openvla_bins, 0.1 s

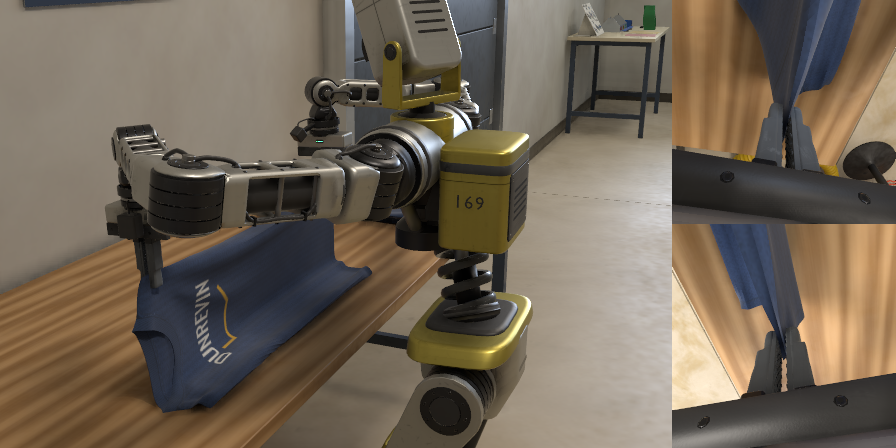R -18 -80 1874, 6 96 27, -90 -6 43, 7. L -286 85 1331, 5 96 27, 90 7 -42, 5. Base. Camera 1457, -1 -96 -29

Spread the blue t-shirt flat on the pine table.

133 124 124 128 128 128 14 133 124 124 128 128 128 16 128 128 128
